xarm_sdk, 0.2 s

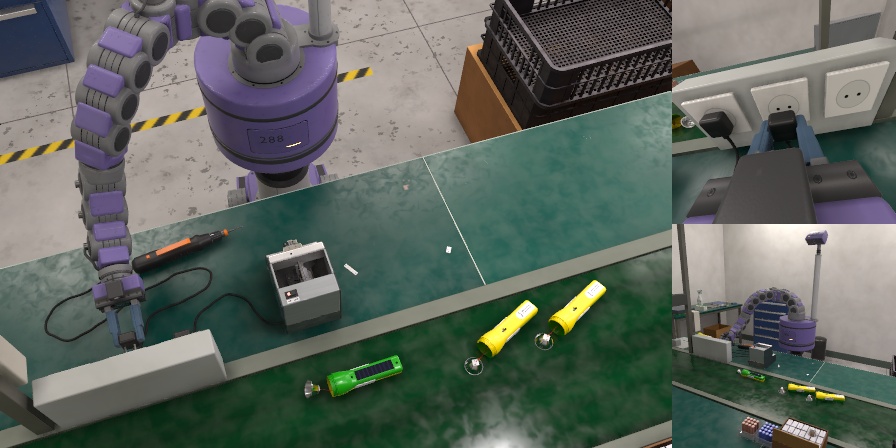R 603 -378 110, 97 11 -23, 11 -99 -1, 35. Base. Camera 1201 -37 1385, -52 9 -85, 18 98 -1
arm.set_servo_cartesian([602.6, -377.8, 109.8, -178.2, -76.5, 4.9])
arm.set_gripper_position(317)
base.move(0.0, 0.0, 0.0)

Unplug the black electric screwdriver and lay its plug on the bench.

arm.set_servo_cartesian([589.2, -380.0, 109.1, -178.0, -76.3, 4.8])
arm.set_gripper_position(0)
